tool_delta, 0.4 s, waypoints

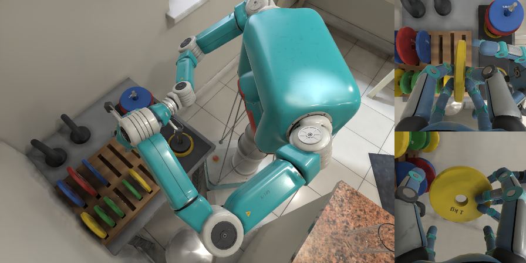R -181 689 359, -70 3 -71, -33 -90 29, 126, tips 0 -70 123, 70 0 123, 0 70 123, -70 0 123. L -198 652 329, -37 87 33, 1 -35 94, 15, tips 0 12 121, 14 0 122, 0 -16 123, -15 0 122. Base. Camera 1670, 2 88 47, 100 -2 0

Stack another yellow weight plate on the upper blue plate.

R501500527500500500500t500500500i500500500m500500500r499500500 L500501497500500500485t500480486i470500476m500532476r531500477 B500500500
